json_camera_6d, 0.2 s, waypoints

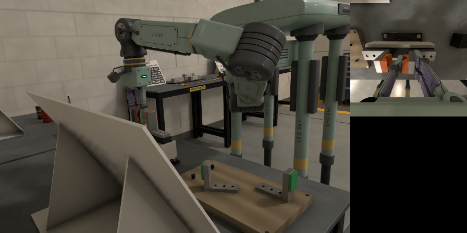R -106 -2 759, 7 97 24, -65 -14 75, 23. Base. Camera 315, -7 -97 -24
{"arm": {"position": [-0.106, -0.002, 0.759], "rotation": [-0.759, 0.211, -0.616, -0.648, -0.141, 0.749], "gripper": 0.023}, "base": [0.000, 0.000, 0.000]}

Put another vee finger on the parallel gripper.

{"arm": {"position": [-0.105, 0.001, 0.760], "rotation": [-0.758, 0.211, -0.617, -0.648, -0.141, 0.748], "gripper": 0.011}, "base": [0.000, 0.000, 0.000]}
